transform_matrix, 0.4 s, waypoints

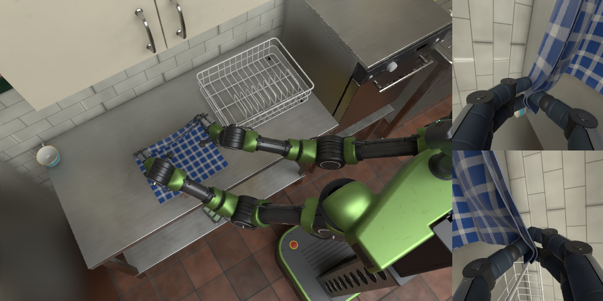R 692 348 1070, 95 17 -27, 27 -4 96, 0, tips 0 -4 145, 12 7 148, -12 3 147. L 675 617 1070, 89 16 -43, -43 -7 -90, 0, tips 0 8 145, 12 -4 147, -12 -4 146. Camera 12 596 2360, 36 -19 -91, -51 -86 -3
right matrix: -0.150 0.275 0.950 0.692 0.985 -0.037 0.166 0.348 0.080 0.961 -0.265 1.070; gripper: 0.000; thumb: 0.000 -0.004 0.145; index: 0.012 0.007 0.148; middle: -0.012 0.003 0.147
left matrix: 0.175 -0.425 0.888 0.675 -0.985 -0.071 0.160 0.617 -0.005 -0.902 -0.431 1.070; gripper: 0.000; thumb: 0.000 0.008 0.145; index: 0.012 -0.004 0.147; middle: -0.012 -0.004 0.146

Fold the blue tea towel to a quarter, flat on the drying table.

right matrix: -0.100 0.249 0.963 0.680 0.991 -0.056 0.118 0.348 0.083 0.967 -0.241 1.075; thumb: 0.000 0.018 0.133; index: 0.012 -0.012 0.139; middle: -0.012 -0.014 0.138
left matrix: 0.175 -0.431 0.885 0.663 -0.985 -0.075 0.158 0.616 -0.002 -0.899 -0.438 1.074; thumb: 0.000 -0.013 0.134; index: 0.012 0.014 0.138; middle: -0.012 0.012 0.139
